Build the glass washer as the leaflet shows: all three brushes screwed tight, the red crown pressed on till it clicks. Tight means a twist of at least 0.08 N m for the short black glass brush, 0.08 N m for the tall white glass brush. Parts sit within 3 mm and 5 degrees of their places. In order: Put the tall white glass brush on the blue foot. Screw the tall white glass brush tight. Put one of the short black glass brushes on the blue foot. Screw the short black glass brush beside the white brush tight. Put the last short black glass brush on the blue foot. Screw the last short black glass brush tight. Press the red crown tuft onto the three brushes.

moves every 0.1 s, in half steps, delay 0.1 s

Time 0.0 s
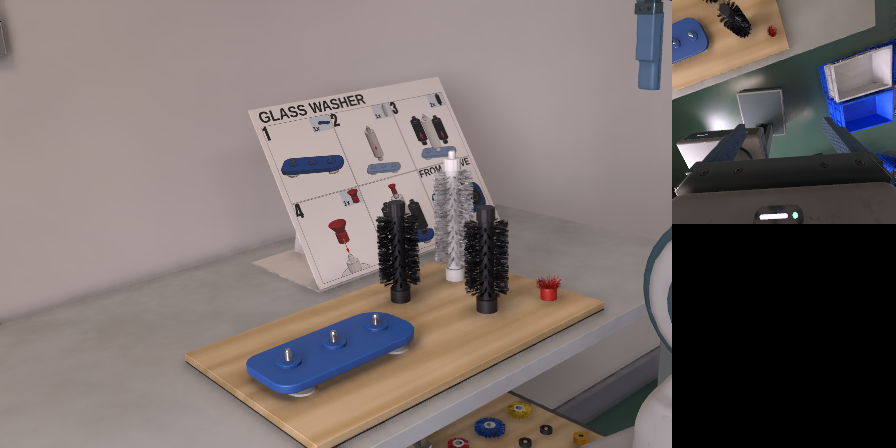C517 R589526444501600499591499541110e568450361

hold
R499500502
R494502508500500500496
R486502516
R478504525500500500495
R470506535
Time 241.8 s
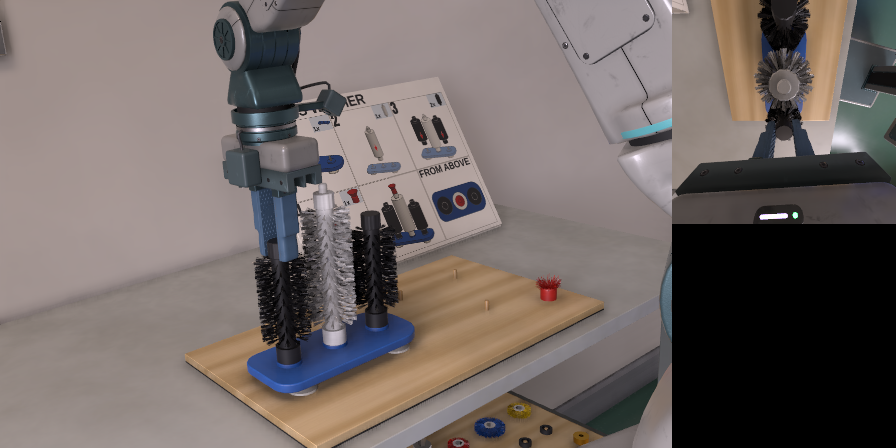C517 R477565442500600499564499423023e522462382

R500498500500548500500
R500498500500542500500
R500500500500494500500
hold
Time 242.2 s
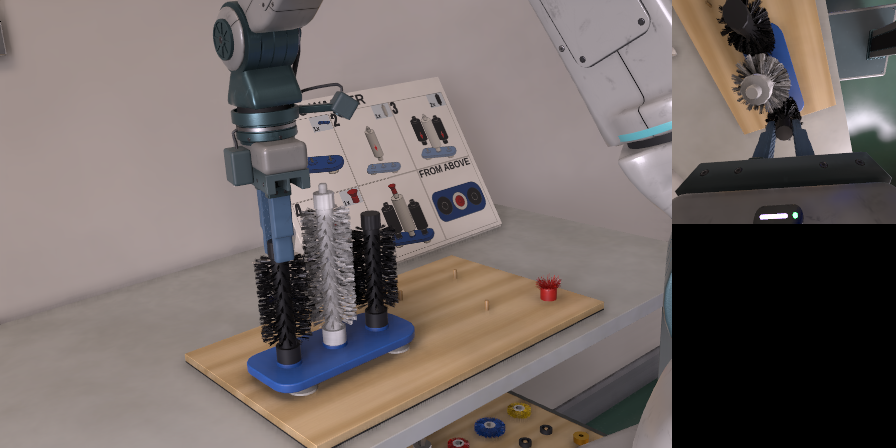C517 R476565442499600499537499407023e520462381

hold
hold
hold
R500500500500502500490
R500500500500504500500
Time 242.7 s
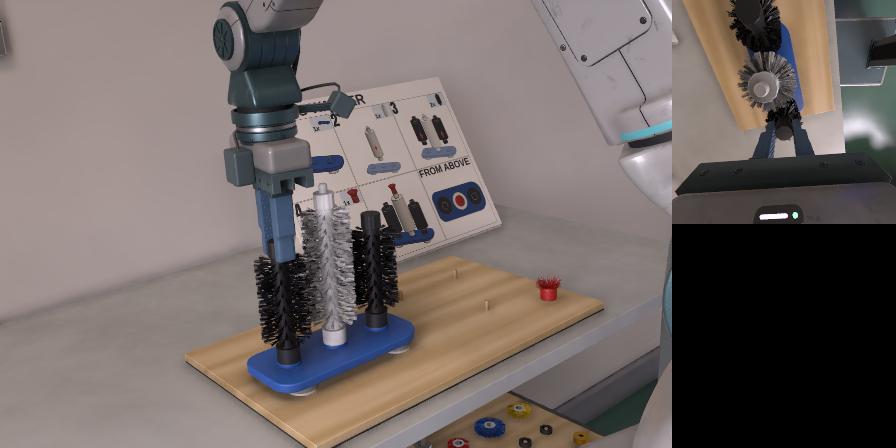C517 R476565442499600499547499412023e521462381

R500500500500508500500
R500500500500510500500
R501500502500512500500
R501500502500512500500
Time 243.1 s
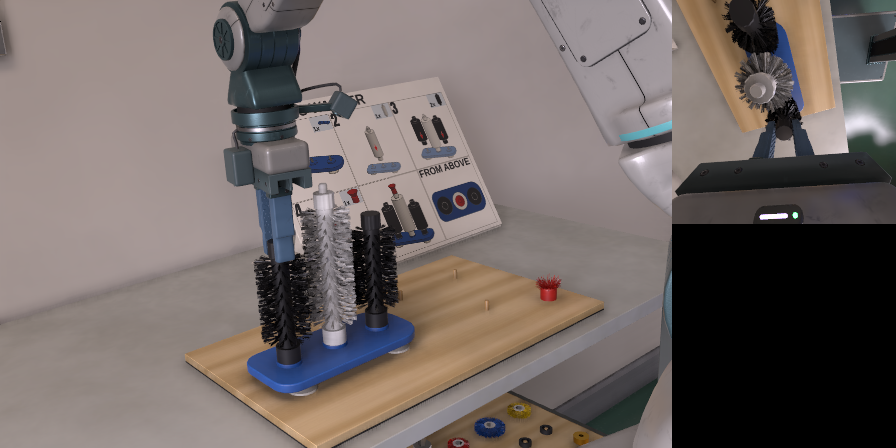C517 R476565442499600499542499409023e521462381

hold
hold
R500500500500504500500
R500500500500506500500
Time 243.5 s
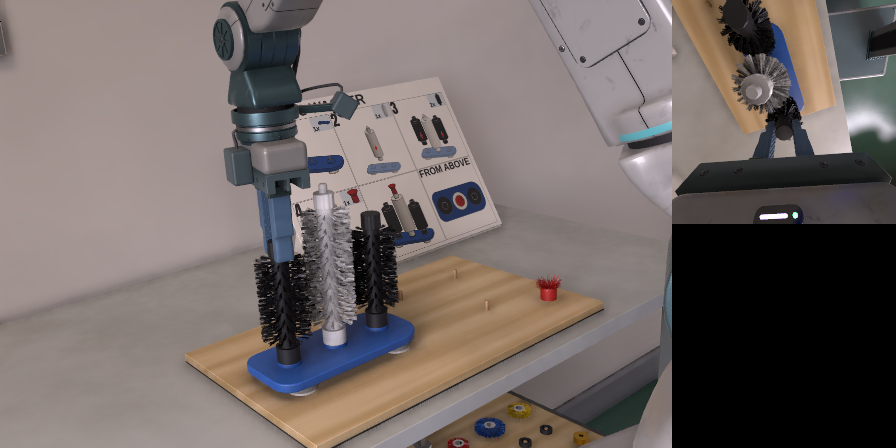C517 R476565442499600499538499408023e520462381

R500500500500506500500
R500500500500506500500
R502498499500506500500
R502498501500506500500
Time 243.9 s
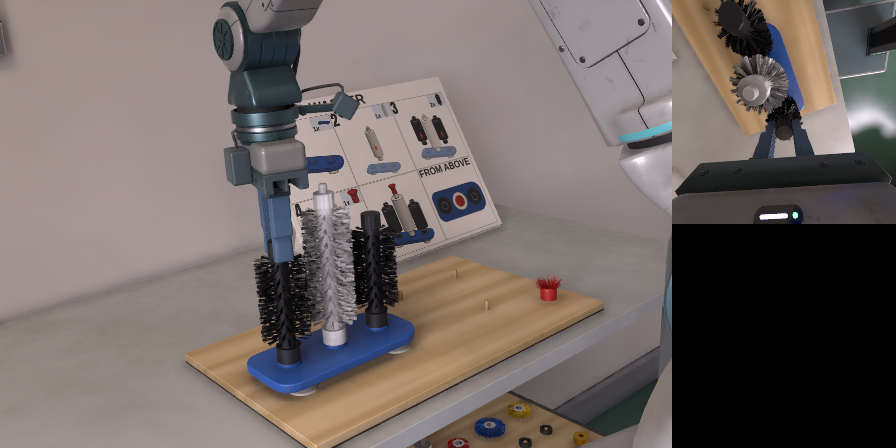C517 R476565443499600499534499406023e520462381

R502500499500506500500
R502500499500508500500
R502500499500508500500
R502500499500506500500
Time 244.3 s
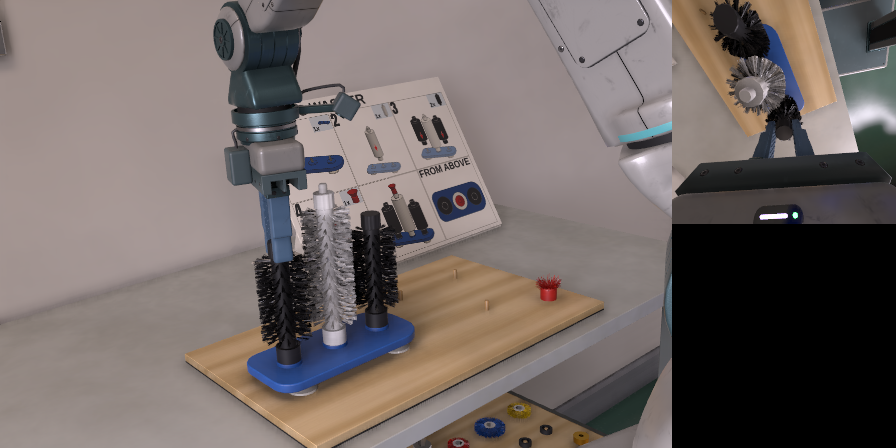C517 R476565443499600499530499405023e520462381

R500500500500506500500
R500500500500506500500
R500500500500506500500
R500500500500506500500
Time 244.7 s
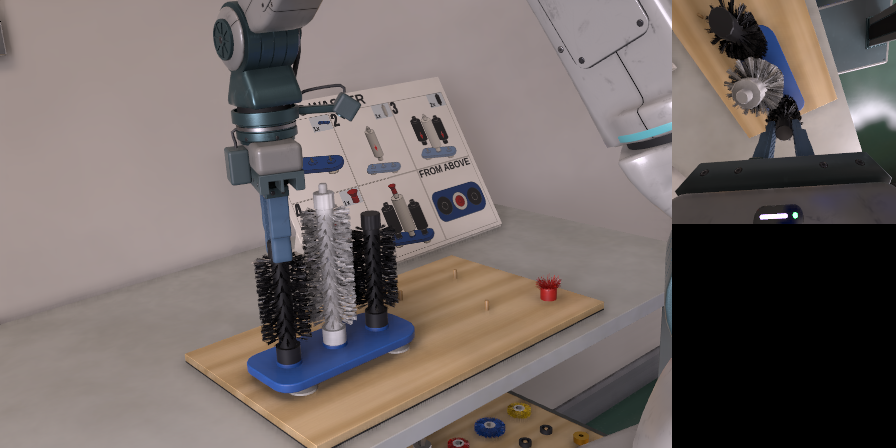C517 R476565443499600499527499404023e520462380

R500500500500506500500
R500498500500508500500
R500498500500508500500
R500498500500506500500
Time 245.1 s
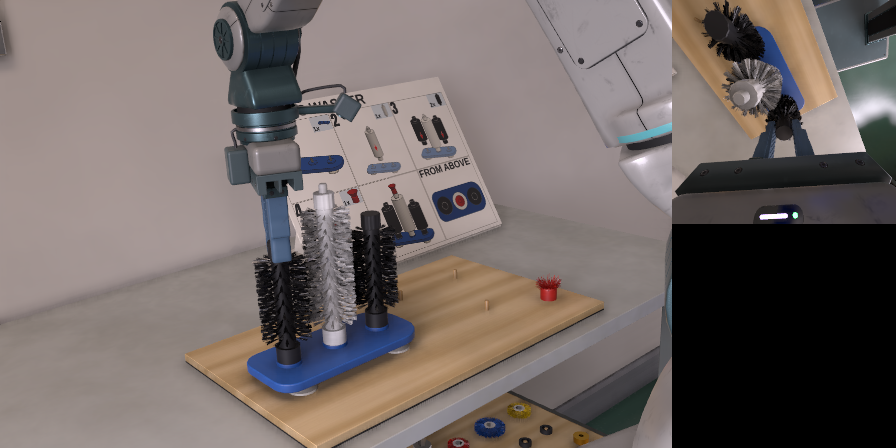C517 R476565443499600499523499403023e520462380

R500500500500500500500
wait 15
R500500500500500500500
R500500500500502500500
R502500499500504500500
R502500499500506500500
R500498500500506500500
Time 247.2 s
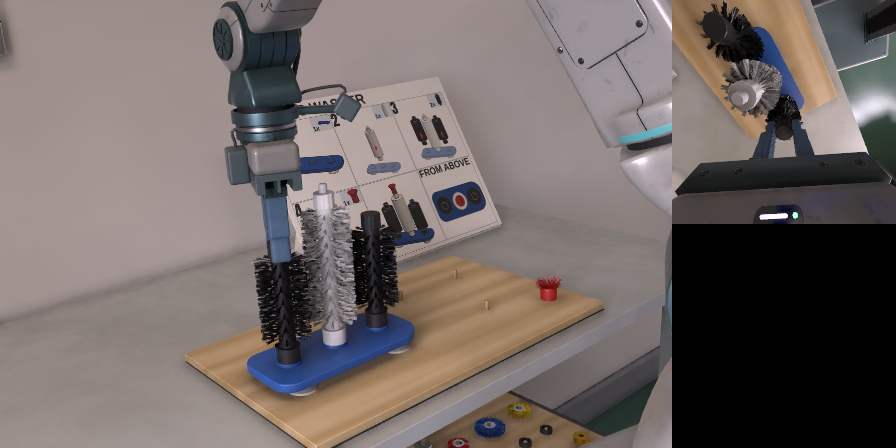C517 R476565443499600499521499402023e520462380

R500498500500506500500
hold
hold
hold
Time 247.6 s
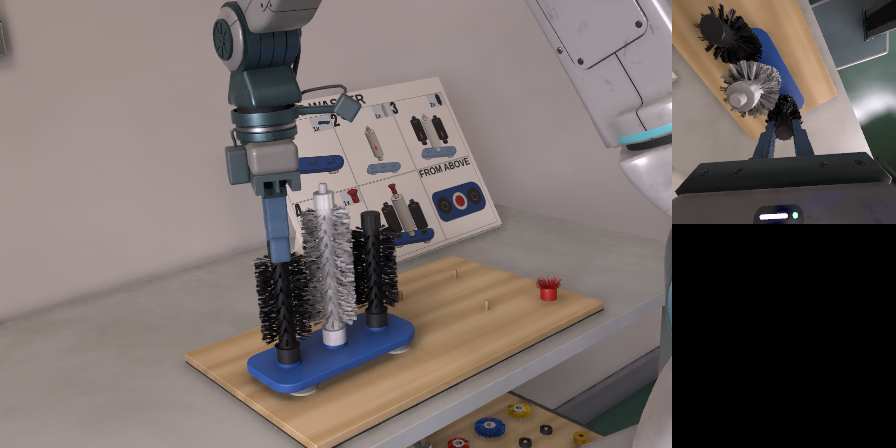C517 R476565443499600499519499402023e519462380

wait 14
R502496501500502500517
hold
hold
R499500498
hold
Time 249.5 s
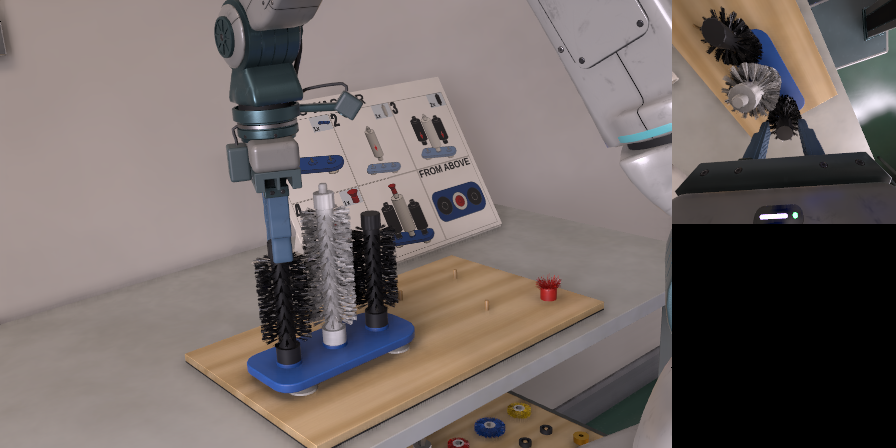C517 R476564443499600499518499402040e520462380

hold
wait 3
R500502500
hold
hold
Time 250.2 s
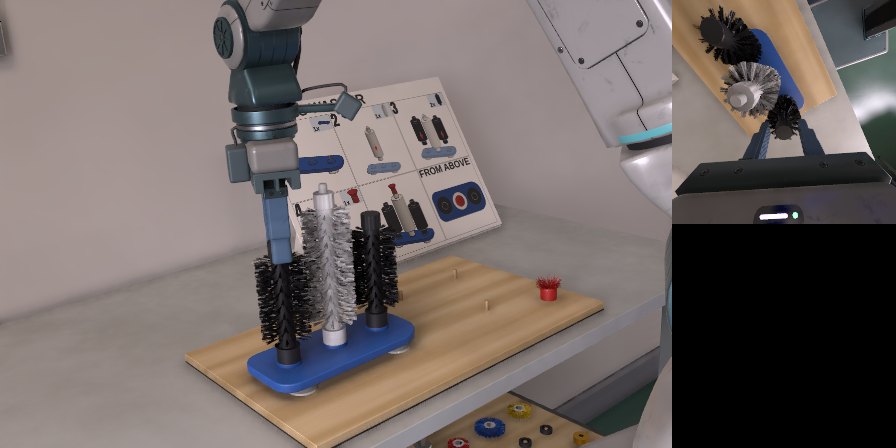C517 R476564443499600499518499402040e520462380

hold
R500498500
R500494500
R502484499500498500500
R502476499
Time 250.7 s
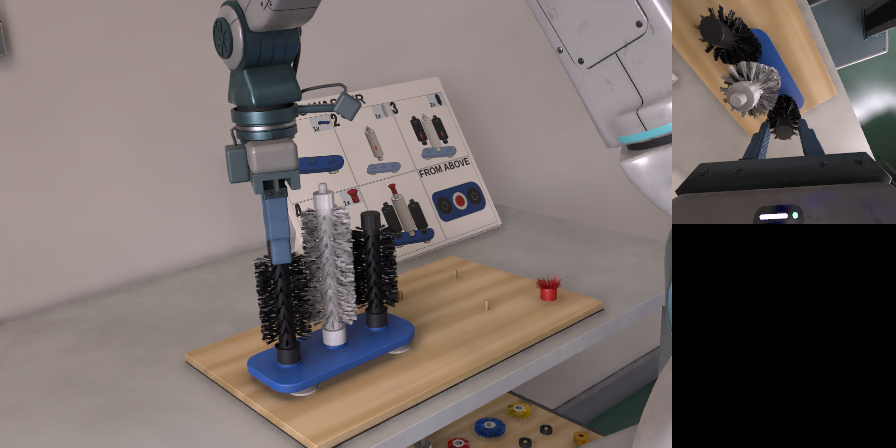C517 R476564443499600499518499402040e520462380

R500468500500498500500
R498464501500496500500
R501462502500496500500
R505462505500496500500
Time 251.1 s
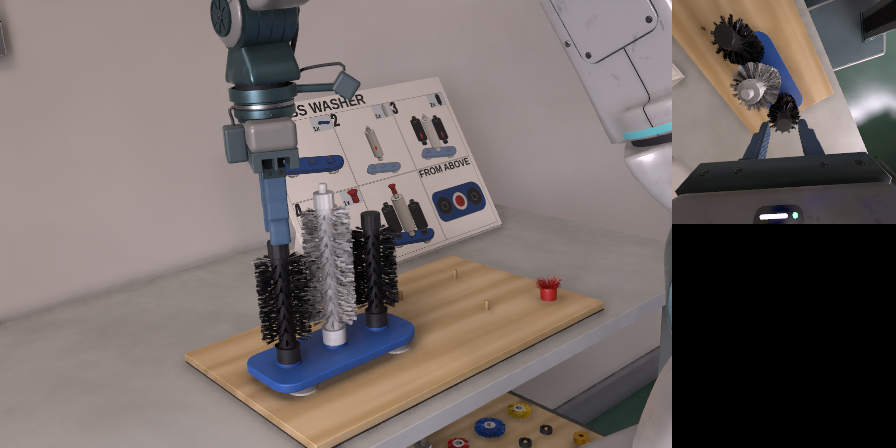C517 R476558443499600499520499402040e522460379

R513466511500496500500
R521472517500496500500
R527482522500496500500
R530492525500496500500
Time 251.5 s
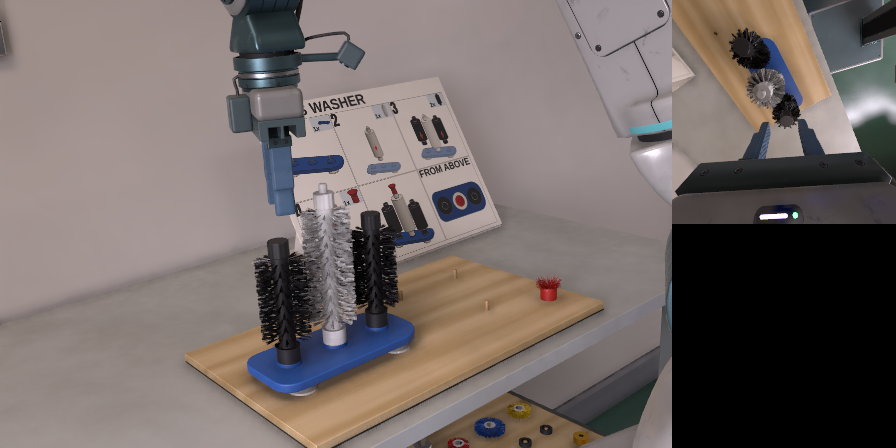C517 R479550445499600499523499403040e526459378

R534500524500494500500
R534506524
R531510522500496500500
R527514522500496500500
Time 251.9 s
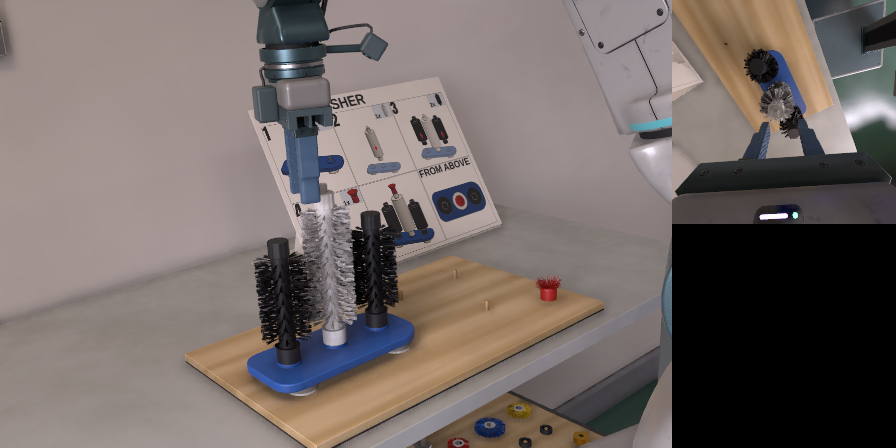C517 R485550449499600499526499404040e527459380

R519518515500496500500
R510520507
R502518501500498500500
R500512500
